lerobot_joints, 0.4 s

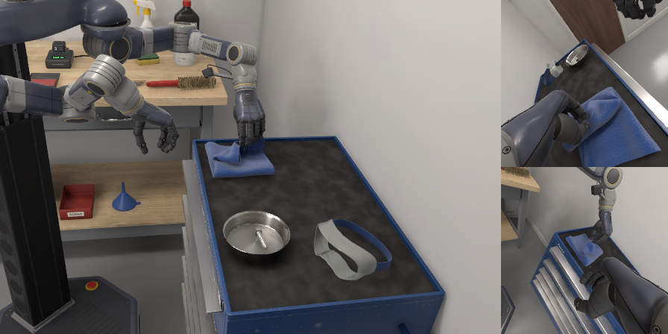R joints -80 68 60 108 -34 -115 -67, 366 82 128, 0 0 -100, 34 94 0, 29, tips 15 25 125, 21 68 125, 4 69 125, -12 69 121, -27 70 109. L joints 84 82 -84 97 102 -64 -32, 454 341 69, 0 -1 -100, -76 65 0, 0, tips 13 -44 121, 18 -59 125, 3 -57 125, -12 -51 121, -28 -53 109. Torso joints 624. Camera 1102 -682 740, -43 73 -53, 83 55 8
{"right_j1.pos": -79.9, "right_j2.pos": 68.3, "right_j3.pos": 60.1, "right_j4.pos": 108.5, "right_j5.pos": -33.9, "right_j6.pos": -115.4, "right_j7.pos": -66.8, "right_grip.pos": 30, "right_thumb_x.pos": 14.7, "right_thumb_y.pos": 24.9, "right_thumb_z.pos": 124.7, "right_index_x.pos": 21.1, "right_index_y.pos": 68.2, "right_index_z.pos": 125.1, "right_middle_x.pos": 3.7, "right_middle_y.pos": 68.8, "right_middle_z.pos": 125.3, "right_ring_x.pos": -12.4, "right_ring_y.pos": 68.6, "right_ring_z.pos": 121.4, "right_little_x.pos": -27.5, "right_little_y.pos": 70.5, "right_little_z.pos": 109.0, "left_j1.pos": 84.2, "left_j2.pos": 82.1, "left_j3.pos": -84.4, "left_j4.pos": 97.2, "left_j5.pos": 101.7, "left_j6.pos": -64.4, "left_j7.pos": -31.9, "left_grip.pos": 0, "left_thumb_x.pos": 13.5, "left_thumb_y.pos": -44.5, "left_thumb_z.pos": 121.1, "left_index_x.pos": 17.5, "left_index_y.pos": -58.6, "left_index_z.pos": 125.4, "left_middle_x.pos": 3.4, "left_middle_y.pos": -56.6, "left_middle_z.pos": 124.7, "left_ring_x.pos": -12.3, "left_ring_y.pos": -51.5, "left_ring_z.pos": 121.5, "left_little_x.pos": -28.0, "left_little_y.pos": -53.3, "left_little_z.pos": 109.1, "t1.pos": 624.3}

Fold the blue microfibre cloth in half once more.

{"right_j1.pos": -79.9, "right_j2.pos": 68.3, "right_j3.pos": 60.1, "right_j4.pos": 108.5, "right_j5.pos": -33.9, "right_j6.pos": -115.4, "right_j7.pos": -66.8, "right_grip.pos": 30, "right_thumb_x.pos": 15.0, "right_thumb_y.pos": 24.2, "right_thumb_z.pos": 124.3, "right_index_x.pos": 21.1, "right_index_y.pos": 68.8, "right_index_z.pos": 125.0, "right_middle_x.pos": 3.6, "right_middle_y.pos": 69.1, "right_middle_z.pos": 125.3, "right_ring_x.pos": -12.2, "right_ring_y.pos": 68.8, "right_ring_z.pos": 121.1, "right_little_x.pos": -27.6, "right_little_y.pos": 70.9, "right_little_z.pos": 109.1, "left_j1.pos": 85.9, "left_j2.pos": 80.9, "left_j3.pos": -85.2, "left_j4.pos": 97.5, "left_j5.pos": 101.1, "left_j6.pos": -64.5, "left_j7.pos": -33.5, "left_grip.pos": 0, "left_thumb_x.pos": 19.7, "left_thumb_y.pos": -71.8, "left_thumb_z.pos": 105.5, "left_index_x.pos": 20.0, "left_index_y.pos": -36.2, "left_index_z.pos": 115.7, "left_middle_x.pos": 4.7, "left_middle_y.pos": -46.6, "left_middle_z.pos": 119.8, "left_ring_x.pos": -12.3, "left_ring_y.pos": -51.6, "left_ring_z.pos": 121.5, "left_little_x.pos": -28.0, "left_little_y.pos": -53.3, "left_little_z.pos": 109.1, "t1.pos": 624.4}
